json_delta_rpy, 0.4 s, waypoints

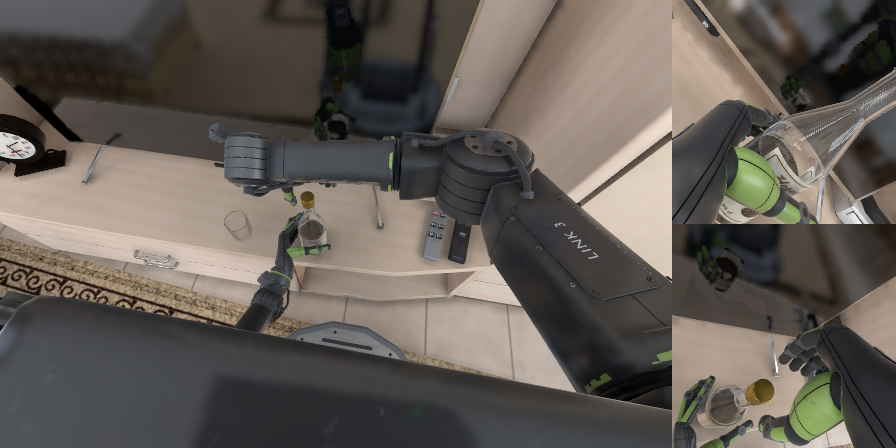R 435 137 288, 1 0 -100, 87 -50 1, 60, tips 15 9 124, 21 84 125, 4 84 125, -12 85 122, -27 86 110. L 442 131 87, 67 -75 0, -75 -67 0, 96, tips 15 12 123, 21 -106 124, 4 -106 125, -13 -107 122, -28 -104 102. Camera 84 13 811, 47 8 -88, 17 -98 0

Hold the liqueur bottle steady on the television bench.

{"right": {"position": {"x": -0.2, "y": 0.1, "z": 0.1}, "rotation": {"roll": 0.0, "pitch": -0.1, "yaw": 0.8}, "thumb": {"thumb_x": 0.6, "thumb_y": -0.1, "thumb_z": 0.1}, "index": {"index_x": -0.1, "index_y": -0.3, "index_z": 0.0}, "middle": {"middle_x": 0.0, "middle_y": -0.1, "middle_z": -0.5}, "ring": {"ring_x": 0.0, "ring_y": -0.5, "ring_z": 0.0}, "little": {"little_x": -0.7, "little_y": 1.2, "little_z": -0.4}}, "left": {"position": {"x": 0.8, "y": -1.3, "z": -0.6}, "rotation": {"roll": 0.5, "pitch": 0.1, "yaw": -0.1}, "thumb": {"thumb_x": 0.0, "thumb_y": -4.0, "thumb_z": 1.0}, "index": {"index_x": 0.0, "index_y": 5.0, "index_z": 1.0}, "middle": {"middle_x": 0.0, "middle_y": 5.0, "middle_z": 0.0}, "ring": {"ring_x": 0.0, "ring_y": 5.0, "ring_z": 0.0}, "little": {"little_x": 0.0, "little_y": 3.0, "little_z": 2.0}}}
